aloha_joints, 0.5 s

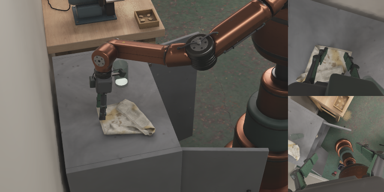R joints 102 25 -66 70 -80 102 -112, 502 94 1326, 0 0 -100, 0 -100 0, 138. L joints 31 64 -27 60 65 -77 37, 546 728 960, 10 10 -99, 69 -72 0, 66. Torso joints 576. Camera -309 1710 2177, 41 -62 -67, -85 -53 -3
[0.533, 1.113, -0.477, 1.050, 1.140, -1.336, 0.653, 0.48, 1.781, 0.429, -1.155, 1.221, -1.394, 1.775, -1.949, 1.00, 0.576]

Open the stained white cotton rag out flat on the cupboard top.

[0.394, 1.197, -0.411, 1.197, 1.202, -1.346, 0.629, 0.16, 1.781, 0.430, -1.155, 1.222, -1.394, 1.775, -1.949, 1.00, 0.576]
